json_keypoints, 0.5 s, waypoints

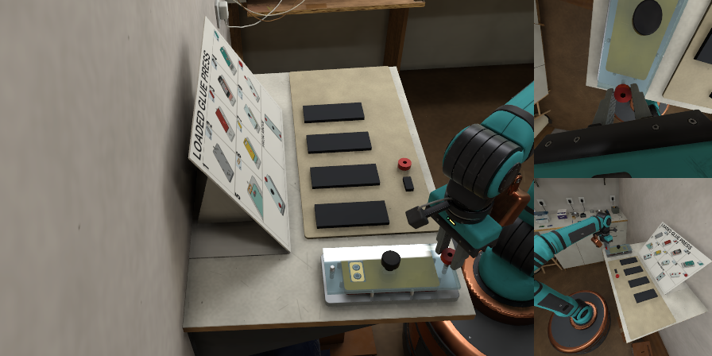R 290 387 69, 0 0 -100, 74 -68 0, 26. Camera 380 974 832, 25 -64 -73, -95 -31 -5
{"arm": {"points": [289.4, 386.8, 189.1, 272.5, 402.3, 69.0, 306.7, 370.9, 69.1]}}

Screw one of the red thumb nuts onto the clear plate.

{"arm": {"points": [289.5, 387.2, 183.2, 276.2, 399.5, 63.2, 303.2, 374.8, 63.3]}}
